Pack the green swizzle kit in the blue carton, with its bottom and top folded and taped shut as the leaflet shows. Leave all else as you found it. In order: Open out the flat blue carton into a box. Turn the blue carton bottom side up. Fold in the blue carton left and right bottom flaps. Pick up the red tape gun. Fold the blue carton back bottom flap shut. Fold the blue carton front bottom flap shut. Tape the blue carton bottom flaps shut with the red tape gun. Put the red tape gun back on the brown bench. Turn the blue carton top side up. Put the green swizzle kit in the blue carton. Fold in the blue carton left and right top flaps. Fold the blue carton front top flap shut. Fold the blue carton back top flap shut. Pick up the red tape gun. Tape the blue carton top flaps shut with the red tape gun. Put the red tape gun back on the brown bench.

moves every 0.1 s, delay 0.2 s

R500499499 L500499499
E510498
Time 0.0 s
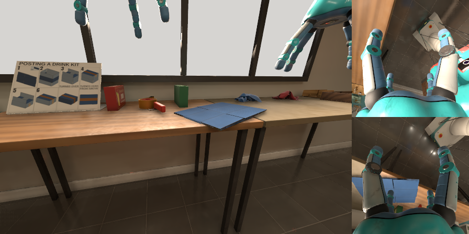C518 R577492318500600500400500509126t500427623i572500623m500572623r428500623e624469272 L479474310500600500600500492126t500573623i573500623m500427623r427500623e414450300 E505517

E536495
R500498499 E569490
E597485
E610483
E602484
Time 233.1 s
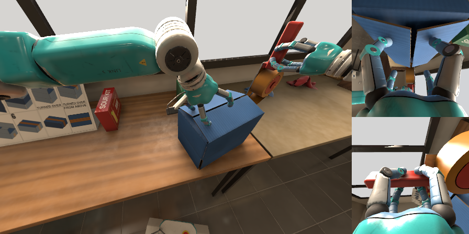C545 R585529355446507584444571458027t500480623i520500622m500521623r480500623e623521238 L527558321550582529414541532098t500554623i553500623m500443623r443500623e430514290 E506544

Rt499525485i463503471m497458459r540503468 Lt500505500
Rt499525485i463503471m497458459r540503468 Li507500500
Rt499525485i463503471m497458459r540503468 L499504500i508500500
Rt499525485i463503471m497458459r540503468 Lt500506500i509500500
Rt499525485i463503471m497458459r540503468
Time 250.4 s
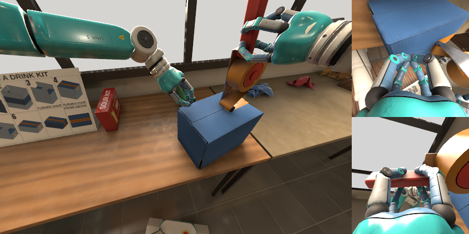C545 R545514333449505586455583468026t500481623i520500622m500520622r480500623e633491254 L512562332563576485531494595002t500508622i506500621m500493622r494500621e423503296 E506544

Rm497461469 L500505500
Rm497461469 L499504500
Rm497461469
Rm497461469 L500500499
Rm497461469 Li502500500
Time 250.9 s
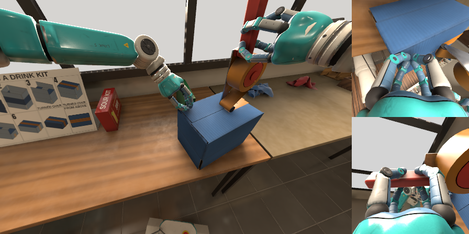C545 R545514333449505586455583468026t500481623i520500622m500520622r480500623e633491254 L511566332562576483535492593006t500509623i508500623m500490623r491500623e426505296 E506544

Rt499528481m497461469
Rt499528481m497461469 L501499499
Rt499528481m497461469 L505497502i503500501
Rt499528481m497461469 L511495506
Rt499528481m497461469 L518495511i503500501
R500501499t499528481m497461469 L521496513i500500501
Rt499528481i460500465m497461469 L518499510i499500500
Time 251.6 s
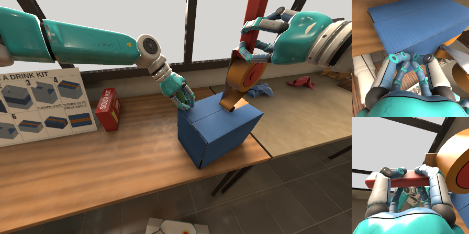C545 R545514333449505586455584468026t500481623i520500622m500520622r480500623e633491254 L514566334562576483535492593006t500509623i510500623m500490623r491500623e429504296 E506544

Rt499528481m497461469 L513501506
Rt499528481m497461469 L506503503
Rt499528481m497461469 L501503501
Rt499528481m497461469 L499503500
Rt499528481m497461469 L500504499i502500501
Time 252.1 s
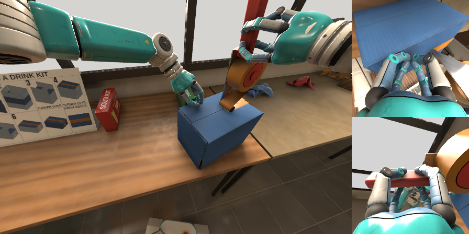C545 R545514333449505586455584468026t500481623i520500622m500520622r480500623e633491254 L521566338562576483535492593005t500509623i508500623m500490623r491500623e442503296 E506544

Rt499528481m497461469 L500503499i504500502
Rt499528481m497461470
Rt499528481m497461470 L500502499500500500500i506500503
Rt499528481m497461470 Li507500503
Rt499528481m497461470r540499465
R498501499t499528481m497461470 Li508500503
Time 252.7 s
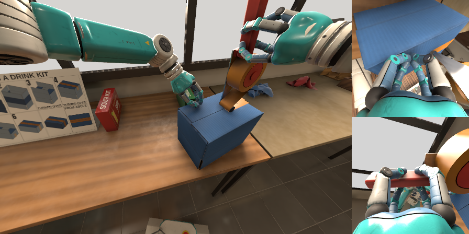C545 R545514333449505586455584468026t500481623i520500622m500520622r480500623e633491254 L521567339562577484535492593006t500510623i506500622m500490624r491500623e443503296 E506544

R488502494500500499500t499528481m497461470r540499465
R477502487501500498500t499528481i460499465m497461470r540499465 Li509500503
R471503483502500496500t499528481i460499465m497461470r540499465 L500503499i509500503
R469504482502500495500t499528481i460499465m497461470r540499465 Li510500503
R468504480503500494500t499528481i460499465m497462470r540499465 Li511500504
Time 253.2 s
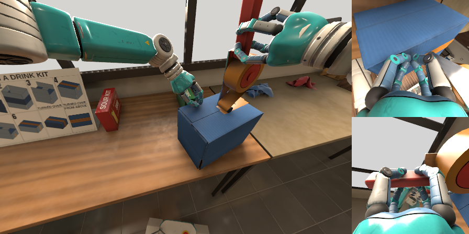C545 R540514330449505586457585470026t500481623i520500622m500520622r480500623e631493256 L521567339562577484535492593006t500510623i506500622m500490624r491500623e442503296 E506544

R466505479503500494500i460499465m497462470r540499465
R465505480503500494500i460499465m497462470r540499465 Li512500505
R464506480503499493500i460499465m497462470r540499465e471516518
R463508480504499492500i460499465m497462470r541499465 Li512500505
R462509479504500492500i460499465m497462471r541499465 Li513500505
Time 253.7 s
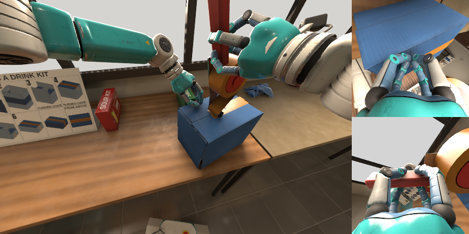C545 R523515320450505587469592477025t500481623i520500622m500520622r479500623e620500265 L521567339562577484535492593006t500510623i507500622m500490624r491500623e443503296 E506544

R462510479504500492500i460499465m497462471r541499465
R463512479504500492500t499528482i460499465m497462471r541499465
R464512479504500492500t499528482i460499465m497462471r541499465e460518507 Li514500505
R465513480503500493500t499528482i460499465m497462471r541499465
R469512482503500494500t499528482i460499465m497462471r541499465 Li515500505
